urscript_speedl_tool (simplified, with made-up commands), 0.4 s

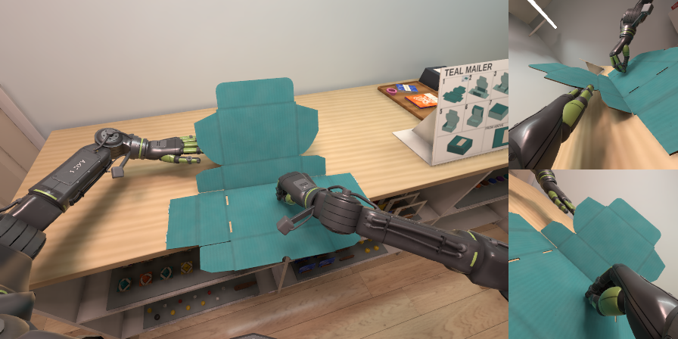R 80 504 375, -14 94 31, -38 -34 86, 0, tips 14 50 121, 22 52 126, 4 50 124, -12 51 122, -28 53 109. L -193 496 483, 47 88 11, -85 48 -20, 30, tips 55 -103 75, 26 -143 98, 5 -153 102, -18 -145 97, -40 -123 85. Base. Head 12 46. Camera 1379, 0 72 69, 100 0 0

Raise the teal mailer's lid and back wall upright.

right: speedl(in_tool([-0.099, -0.018, -0.030, 0.08, 0.06, -0.25]), a=5)
right: rq_move(255)
right: set_thumb([0.000, 0.000, 0.000])
right: set_index([0.000, 0.000, 0.000])
right: set_middle([0.000, 0.000, 0.000])
right: set_ring([0.000, 0.000, 0.000])
right: set_little([0.000, 0.000, 0.000])
left: speedl(in_tool([0.001, 0.000, -0.001, 0.00, 0.00, 0.00]), a=5)
left: rq_move(174)
left: set_thumb([0.000, 0.000, 0.000])
left: set_index([0.000, 0.000, 0.000])
left: set_middle([0.000, 0.000, 0.000])
left: set_ring([0.000, 0.000, 0.000])
left: set_little([0.000, 0.000, 0.000])
set_base([0.000, 0.000, 0.000])
set_head([0.00, 0.00])
